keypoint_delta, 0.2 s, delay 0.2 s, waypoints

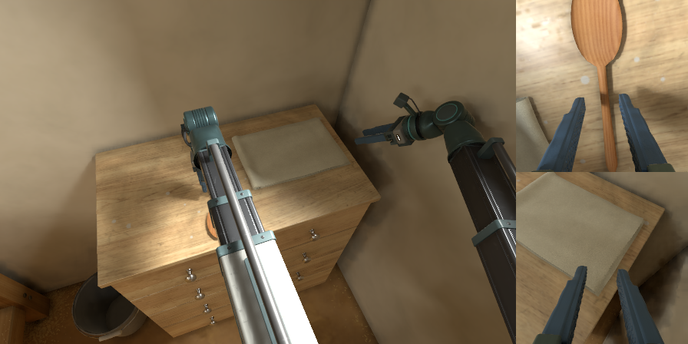R 310 615 609, -53 70 47, 66 0 75, 35. L -117 686 481, 1 100 1, -98 1 -21, 40. Camera 1624, 1 79 61, 100 -1 0

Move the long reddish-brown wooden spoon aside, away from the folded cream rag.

R500521501500501499500501499 L499522500502499500502499499
